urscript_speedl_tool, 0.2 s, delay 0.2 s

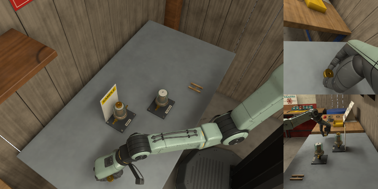R -131 931 241, 0 100 0, -99 0 -16, 12, tips 19 34 149, 21 77 150, 8 53 78, -13 50 70. Camera 974, 0 82 57, 100 0 0

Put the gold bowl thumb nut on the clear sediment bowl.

speedl(in_tool([0.000, 0.000, 0.000, 0.00, 0.00, 0.00]), a=5)
rq_move(255)
set_thumb([0.000, 0.000, 0.000])
set_index([0.000, 0.000, 0.000])
set_middle([0.000, 0.005, -0.004])
set_ring([0.000, 0.006, -0.006])
